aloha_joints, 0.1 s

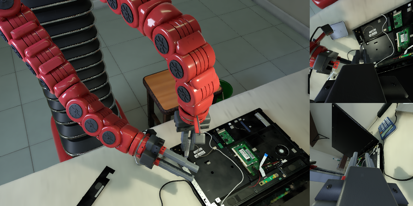R joints -14 15 -4 3 136 -9 -81, 761 172 112, 77 61 -16, 13 -40 -91, 24. L joints -26 29 20 -2 3 -26 149, 692 199 124, 1 -1 -100, 29 96 -1, 10. Torso joints 732. Camera 1018 -49 763, -60 27 -75, 43 91 -1
[-0.458, 0.500, 0.346, -0.031, 0.056, -0.461, 2.608, 0.12, -0.249, 0.269, -0.063, 0.054, 2.381, -0.154, -1.419, 0.30, 0.732]

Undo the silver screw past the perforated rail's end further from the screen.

[-0.457, 0.500, 0.345, -0.029, 0.053, -0.465, 2.593, 0.00, -0.248, 0.269, -0.063, 0.054, 2.379, -0.154, -1.418, 0.30, 0.731]
